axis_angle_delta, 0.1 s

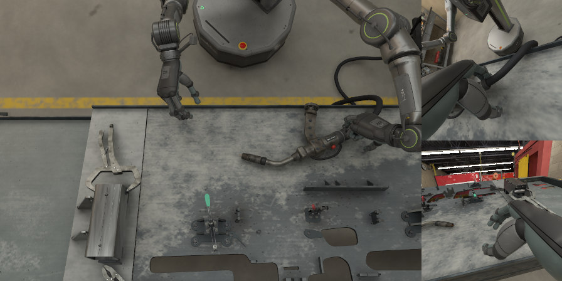R 717 355 961, 4 77 -64, 89 26 37, 49, tips 18 22 148, 28 89 149, 7 89 149, -12 48 79, -26 46 71. L 393 816 928, 24 19 -95, 22 94 25, 62, tips 18 -15 148, 28 -95 149, 8 -97 149, -12 -48 79, -25 -47 71. Camera 852 578 2027, -10 -9 -99, -71 71 0

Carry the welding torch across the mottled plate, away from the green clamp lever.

right position: 0.0 0.0 0.0; thumb: 0.0 -0.1 0.0; index: 0.0 0.0 -0.1; middle: 0.0 0.0 0.0; ring: 0.0 0.0 0.0; little: 0.0 0.1 0.0
left position: -0.1 0.0 0.0; rotation: -0.83 0.54 0.13 0.3; gripper: 5.9; thumb: 0.0 0.0 0.0; index: 0.0 0.1 0.0; middle: 0.0 0.6 -0.1; ring: 0.0 0.1 -0.1; little: -0.1 0.0 0.0
